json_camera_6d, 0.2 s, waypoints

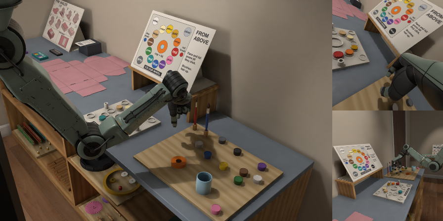R 42 35 1355, -1 84 55, 27 -53 81, 22, tips 19 28 148, 20 85 150, 8 52 89, -13 48 79. Base. Camera 831, 2 -86 -51
{"arm": {"position": [0.042, 0.035, 1.355], "rotation": [-0.963, -0.157, 0.221, 0.271, -0.526, 0.806], "gripper": 0.022, "thumb": [0.019, 0.028, 0.148], "index": [0.020, 0.085, 0.150], "middle": [0.008, 0.052, 0.089], "ring": [-0.013, 0.048, 0.079]}, "base": [0.000, 0.000, 0.000]}

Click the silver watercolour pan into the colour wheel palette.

{"arm": {"position": [0.096, 0.054, 1.325], "rotation": [-0.972, -0.131, 0.197, 0.237, -0.526, 0.817], "gripper": 0.022, "thumb": [0.019, 0.028, 0.148], "index": [0.019, 0.084, 0.150], "middle": [0.008, 0.053, 0.089], "ring": [-0.013, 0.048, 0.079]}, "base": [0.000, 0.000, 0.000]}
